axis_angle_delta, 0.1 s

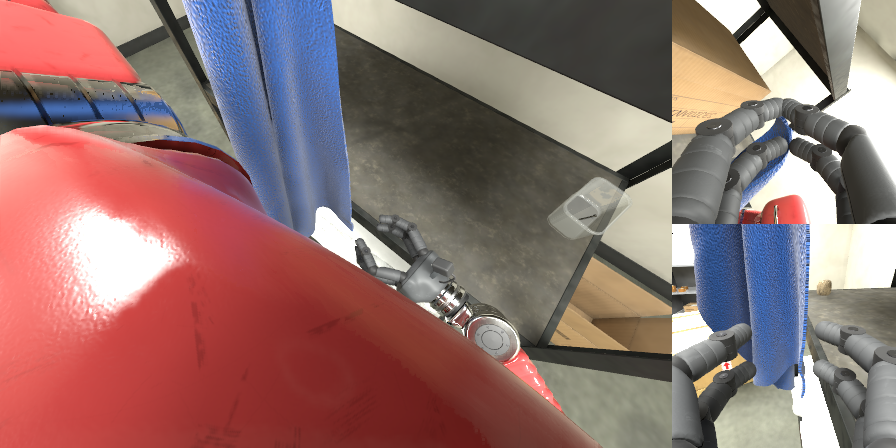R 229 99 1002, 3 100 -6, 100 -3 0, 49, tips 18 -33 146, 18 33 147, -18 33 147, -18 -33 147. L 224 284 1693, 59 -81 6, -55 -34 76, 0, tips 18 3 146, 18 -6 147, -18 -4 146, -18 13 145. Head 43 66. Camera 62 41 1422, 30 28 -91, 68 -73 0

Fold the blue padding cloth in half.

right position: -0.4 0.0 -3.4; rotation: -1.00 0.04 0.00 2.8; gripper: 5.6; thumb: 0.0 -0.5 0.0; index: 0.0 0.5 0.0; middle: 0.0 0.5 0.0; ring: 0.0 -0.5 0.0
left position: 0.1 -0.1 3.5; rotation: -0.88 -0.24 -0.41 1.2; thumb: 0.0 -3.0 -2.2; index: 0.0 4.4 -3.6; middle: 0.0 4.2 -3.4; ring: 0.0 -4.1 -2.8
